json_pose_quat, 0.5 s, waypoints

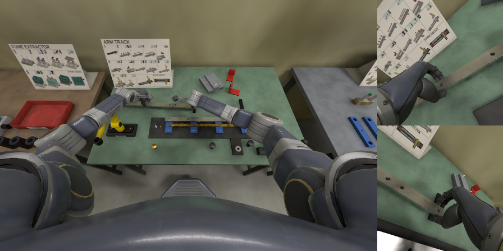R 607 -29 55, 0 -3 -100, 100 -7 0, 23, tips 15 27 124, 24 65 126, 6 65 126, -10 42 56, -22 41 51. L 627 270 49, -1 -3 -100, -100 6 1, 23, tips 15 -28 124, 24 -66 125, 7 -66 126, -11 -43 56, -22 -42 50. Base. Head 0 62. Camera 100 1 746, 47 0 -89, 0 -100 0
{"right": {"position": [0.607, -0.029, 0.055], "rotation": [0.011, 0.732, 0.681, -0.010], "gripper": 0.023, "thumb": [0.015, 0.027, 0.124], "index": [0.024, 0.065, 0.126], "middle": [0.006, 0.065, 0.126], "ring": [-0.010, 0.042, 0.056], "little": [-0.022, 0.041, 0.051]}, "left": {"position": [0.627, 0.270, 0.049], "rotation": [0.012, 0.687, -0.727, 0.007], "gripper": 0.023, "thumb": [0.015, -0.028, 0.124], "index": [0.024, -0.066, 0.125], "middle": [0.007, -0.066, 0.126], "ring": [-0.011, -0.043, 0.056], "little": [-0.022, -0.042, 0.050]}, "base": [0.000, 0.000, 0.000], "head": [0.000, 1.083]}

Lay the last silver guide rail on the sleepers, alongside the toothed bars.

{"right": {"position": [0.521, -0.179, 0.083], "rotation": [0.004, 0.721, 0.693, -0.008], "gripper": 0.008, "thumb": [0.017, 0.048, 0.118], "index": [0.022, 0.053, 0.123], "middle": [0.006, 0.056, 0.122], "ring": [-0.010, 0.042, 0.057], "little": [-0.021, 0.041, 0.052]}, "left": {"position": [0.532, 0.119, 0.080], "rotation": [0.008, 0.697, -0.717, 0.000], "gripper": 0.008, "thumb": [0.017, -0.050, 0.118], "index": [0.023, -0.057, 0.123], "middle": [0.006, -0.055, 0.121], "little": [-0.021, -0.041, 0.051]}, "head": [0.001, 1.081]}
